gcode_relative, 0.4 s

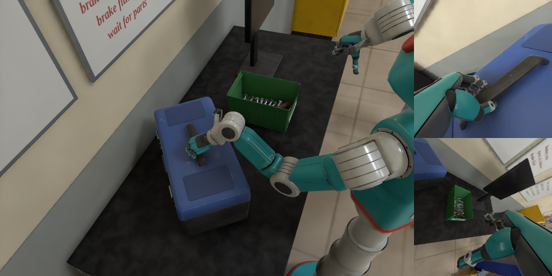R 251 41 1432, 0 0 -100, 100 0 0, 63, tips 10 -8 81, 14 69 82, 3 70 83, -8 70 80, -19 69 68. L 343 410 1191, 36 7 -93, -8 -99 -11, 14, tips 11 -17 82, 16 -42 83, 3 -40 81, -8 -39 79, -19 -42 72. Camera -214 512 1902, 62 -15 -77, -34 -93 -9

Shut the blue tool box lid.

T1 G91 G1 X0.7 Y0.6 Z-0.2
T2 G91 G1 X-0.5 Y-0.5 Z10.3 A0.0 B0.0 C0.0 S37.0
T2 M100 (thumb) -0.9 22.8 2.4
T2 M100 (index) 0.5 -21.2 2.2
T2 M100 (middle) -0.2 -18.7 2.5
T2 M100 (ring) -0.1 -13.4 0.7
T2 M100 (little) -2.0 -15.7 0.1
